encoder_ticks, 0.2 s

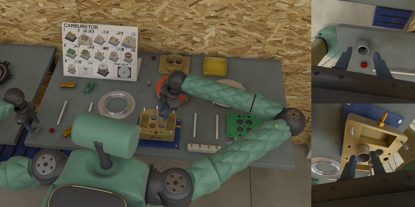R joints 98 52 -91 130 111 -77 -48, 530 -103 120, -20 28 -94, -82 -58 0, 35. L joints 112 110 -108 138 -84 92 -62, 390 521 48, 0 -17 -98, 100 -2 0, 52. Torso joints 530. Base. Camera -575 -334 1512, 63 15 -76, 21 -98 -2
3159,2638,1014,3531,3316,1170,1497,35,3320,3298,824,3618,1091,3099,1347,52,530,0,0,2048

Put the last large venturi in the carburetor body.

3154,2638,1011,3530,3311,1172,1496,0,3315,3299,820,3618,1086,3093,1345,52,530,0,0,2048
